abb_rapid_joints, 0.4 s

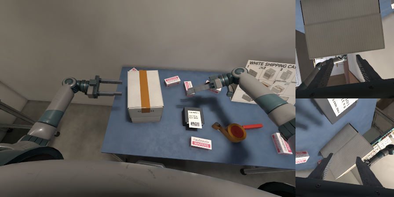R joints 44 39 -55 69 119 -74 -44, 607 -175 983, -14 86 -50, -70 27 66, 71. L joints 9 34 -7 85 114 -76 -87, 551 232 1014, 21 -96 -17, 98 21 0, 70. Torso joints 915. Base. Head 8 58. Camera 124 9 1626, 52 7 -85, 14 -99 0
T_ROB_R: MoveAbsJ [43.6,39.3,-54.7,68.8,119.2,-74.3,-43.7], vmax, fine, tool0;
T_ROB_R: g_MoveTo 70.6;
T_ROB_L: MoveAbsJ [8.8,34.1,-6.7,84.9,114.2,-75.6,-86.6], vmax, fine, tool0;
T_ROB_L: g_MoveTo 70.3;
Set_torso [915.2];
Set_base [0.0,0.0,0.0];
Set_head [7.9,57.9];

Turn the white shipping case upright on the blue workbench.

T_ROB_R: MoveAbsJ [41.7,33.6,-50.9,66.5,120.7,-75.4,-62.0], vmax, fine, tool0;
T_ROB_R: g_MoveTo 67.6;
